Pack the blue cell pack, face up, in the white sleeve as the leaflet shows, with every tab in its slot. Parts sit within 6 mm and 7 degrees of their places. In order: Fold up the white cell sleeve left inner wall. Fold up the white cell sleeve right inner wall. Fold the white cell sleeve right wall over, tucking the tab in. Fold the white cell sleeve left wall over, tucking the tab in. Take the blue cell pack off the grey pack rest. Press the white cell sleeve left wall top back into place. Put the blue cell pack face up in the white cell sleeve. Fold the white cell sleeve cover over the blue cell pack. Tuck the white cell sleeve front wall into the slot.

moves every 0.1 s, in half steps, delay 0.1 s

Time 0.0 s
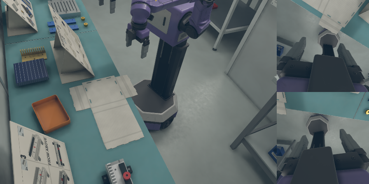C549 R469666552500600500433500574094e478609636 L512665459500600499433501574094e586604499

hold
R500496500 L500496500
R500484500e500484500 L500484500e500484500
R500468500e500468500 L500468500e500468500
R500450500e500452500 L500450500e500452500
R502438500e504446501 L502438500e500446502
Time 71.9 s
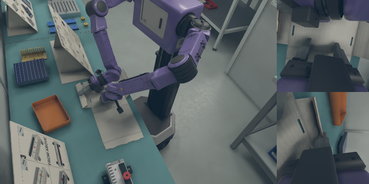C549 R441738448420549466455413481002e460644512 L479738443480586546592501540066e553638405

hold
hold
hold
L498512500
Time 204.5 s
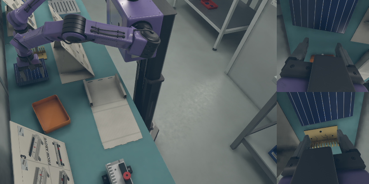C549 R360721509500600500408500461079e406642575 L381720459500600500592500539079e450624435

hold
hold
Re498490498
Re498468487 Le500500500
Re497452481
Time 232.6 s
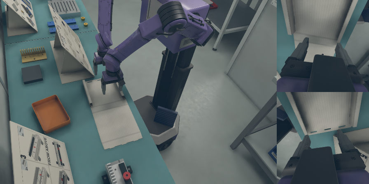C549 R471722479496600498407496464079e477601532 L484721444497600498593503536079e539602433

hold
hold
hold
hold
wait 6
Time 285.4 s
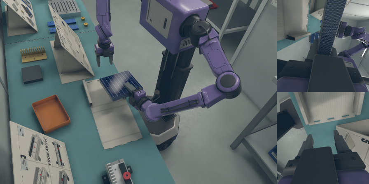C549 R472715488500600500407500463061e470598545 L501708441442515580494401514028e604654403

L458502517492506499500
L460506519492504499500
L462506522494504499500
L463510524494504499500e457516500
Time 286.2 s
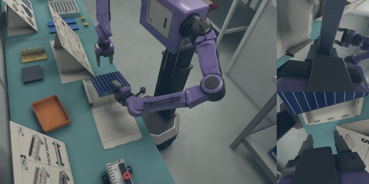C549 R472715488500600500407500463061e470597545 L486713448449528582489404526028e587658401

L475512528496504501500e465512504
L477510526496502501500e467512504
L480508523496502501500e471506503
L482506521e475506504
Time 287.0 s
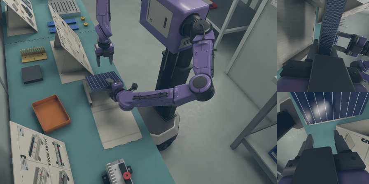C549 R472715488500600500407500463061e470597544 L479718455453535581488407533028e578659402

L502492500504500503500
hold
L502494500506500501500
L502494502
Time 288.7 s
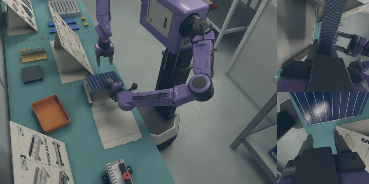C549 R472715488500600500407500463061e470597545 L479719455453534581487406532028e578660402

L499504506
L499506506
L499506504
L501508504
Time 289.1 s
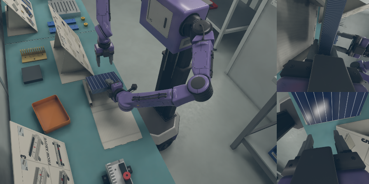C549 R472715488500600500407500463061e470597545 L478720456453534581487406532028e577660403

L501506504
L501508504
L499506504
L499508504506500503500
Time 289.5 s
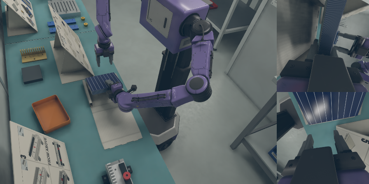C549 R472715488500600500407500463061e470597545 L478723457453534581487406532028e576662403

L499506504
L501508504
L502508502503500505500
L502508502
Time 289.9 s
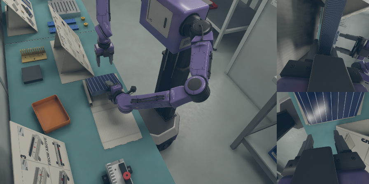C549 R472715488500600500407500463061e470597545 L478725457453533582487406531028e575663404

L502508502
L502506502504500503500
L502508502506500503500
L502506502
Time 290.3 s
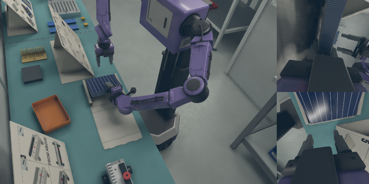C549 R472715488500600500407500463061e470597545 L478728457453533582488406531028e574665404

L502506502
L502502500
L502500500503500505500
hold
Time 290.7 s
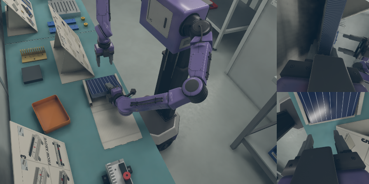C549 R472715488500600500407500463061e470597545 L478730457453531582488405529028e574667405

hold
hold
L502496502502500502505
hold
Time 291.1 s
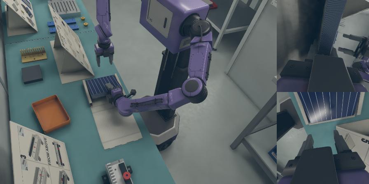C549 R472715488500600500407500463061e470597545 L478730457452530583489405529028e574667405

L500500502498500500515
hold
L502500502498500498485
hold
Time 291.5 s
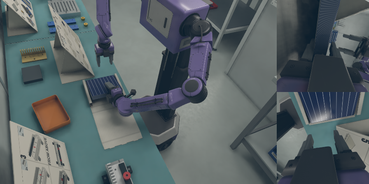C549 R472715488500600500407500463061e470597545 L478730457452531582488405529044e574667405

hold
L500500500
L500498500498500500504
L500498500
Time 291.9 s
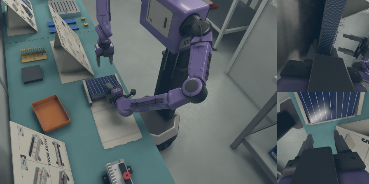C549 R472715488500600500407500463061e470597545 L478730458452531583488405528030e574667405

hold
hold
L502498500498500500506
hold
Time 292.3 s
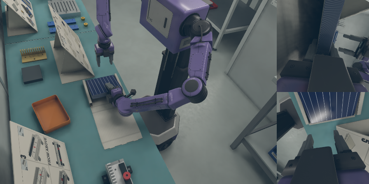C549 R472715488500600500407500463061e470597545 L478730458452531582488405529034e574667405

L502498500500500500505
L502498498
L502498498500500500505
L502498498498500500500
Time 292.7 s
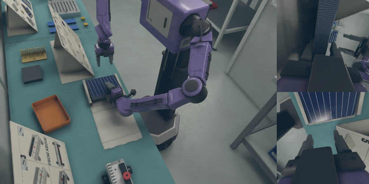C549 R472715488500600500407500463061e470597545 L478730458452530583488405528053e574667405

L500498498498500500506
hold
L500496500498500500505
hold
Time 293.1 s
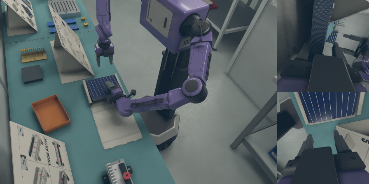C549 R472715488500600500407500463061e470597545 L478731457453530583488405528059e574667405

L502496498
L503498496
L505498493
L506498491
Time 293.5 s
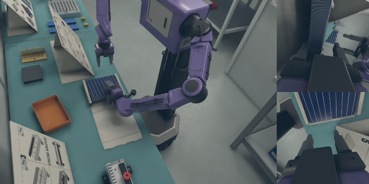C549 R472715488500600500407500463061e470597545 L478730457453531582488405529065e574667405

L506498489
L506498487
L504498487
L504498487
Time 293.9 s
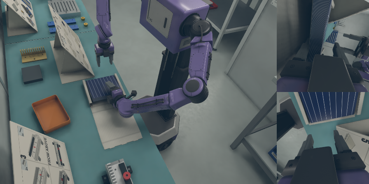C549 R472715488500600500407500463061e470597545 L479730455453531582488405529065e575667405

L506498487e510502500
L507498485
L506498487
L504496487
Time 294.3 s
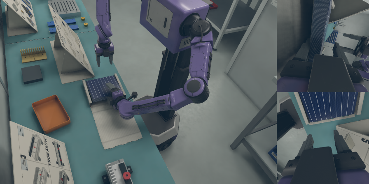C549 R472715488500600500407500463061e470597544 L480730453453531582488405529065e576667405

L506498487
L506498487
L506498487
L507498485
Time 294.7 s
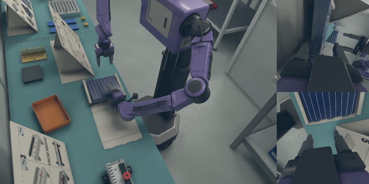C549 R472715488500600500407500463061e470597544 L481730451453531582488405529065e577667405

L507498485
L504498487
L504496489
L504496491
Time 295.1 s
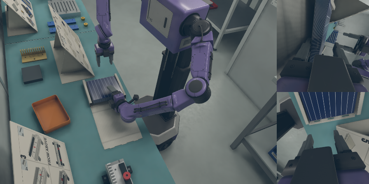C549 R472715488500600500407500463061e470597544 L482730448453531582488405529065e577666404

L503496492
hold
hold
hold
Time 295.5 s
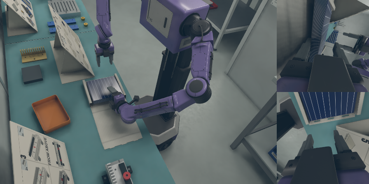C549 R472715488500600500407500463061e470597544 L482730447453531582488405529065e578666404

L502498498498502500500
L503500496496504497500
L503500494495504495500
L503498494493506495500
L503498492493506495500
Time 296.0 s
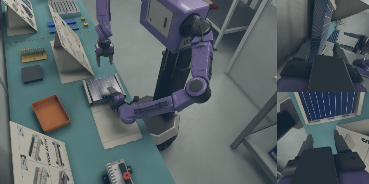C549 R472715488500600500407500463061e470597544 L482731446455534582487406531065e577665404

L503498492492506497500
L503500492494504497500
L503500494495504495500
L503500494495506495500
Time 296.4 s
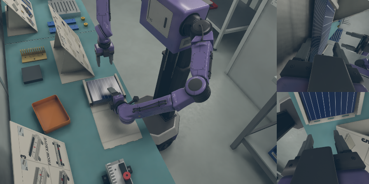C549 R472715488500600500407500463061e470597544 L483731445458538583486407535065e576664404

L503500492493506495500
L503500492493506495500
L503498492495504495500
L503498492495504495500
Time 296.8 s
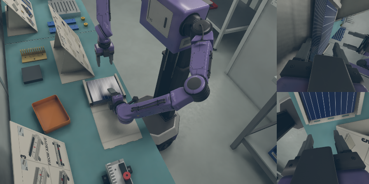C549 R472715488500600500407500463061e470597544 L483731444462542582485409539064e574662404

L505498493495506495500
L505498495493506495500
L503498494495506495500
hold
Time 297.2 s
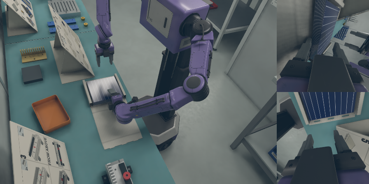C549 R472715488500600500407500463061e470597544 L484731443466546582483411542064e573661403

L500502498498502498500
hold
hold
L502500500
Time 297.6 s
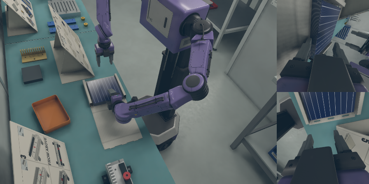C549 R472715488500600500407500463061e470597544 L484731442468547582482412544064e572660403

hold
hold
hold
L500502498
hold
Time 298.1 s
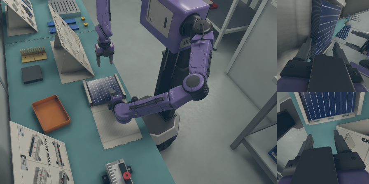C549 R472715488500600500407500463061e470597544 L484731442468547582482412544064e572660403

hold
hold
R498510500500500500496 L498500502
R496522497500500500492
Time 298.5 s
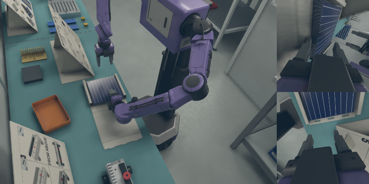C549 R472715488500600499407500463061e470597544 L484731442468547582482412544064e572660403

R495536495 L496500499
R495546495 L496500499
R495554493 L494500499
R495560495 L494498499
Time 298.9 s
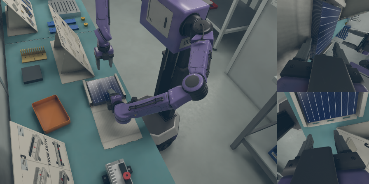C549 R471721487500600500407500463056e469600541 L483731442468547582482412544064e572660403

R495562495498500502492 L494498499
R494562497 L494498499
R498560500500500502492 L494498501
R500554500 L494498501
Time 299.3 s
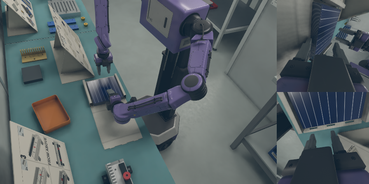C549 R470732486500600499407500463036e468607536 L482731442468547582482412544064e571660404

R502546500500500500493 L494498499
R502538498 L494498499
R500528500 L494498499
R500520500 L494498499
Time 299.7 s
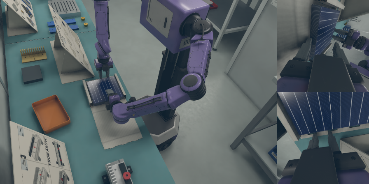C549 R470740486500600500407500463030e468613531 L481731442468547582482412544064e570660404

R500514500
R500516500 L496500499
R500518500 L496502501
L493502503
